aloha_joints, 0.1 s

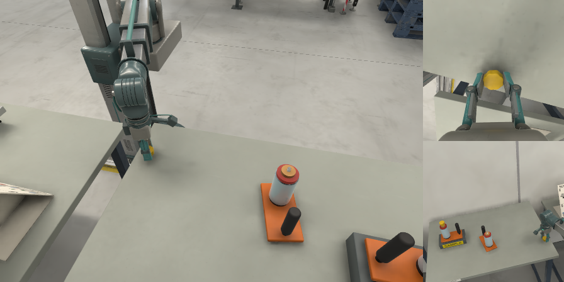R joints 68 91 77 85 0 -92 91, 283 -576 26, 0 0 -100, 36 -93 0, 38. Torso joints 599. Camera 603 -1052 644, -16 66 -73, 97 22 0
[1.186, 1.594, 0.077, 0.085, -0.001, -1.598, 1.582, 0.40, 0.599]

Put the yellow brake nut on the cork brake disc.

[1.180, 1.605, 0.078, 0.086, -0.001, -1.609, 1.588, 0.31, 0.600]
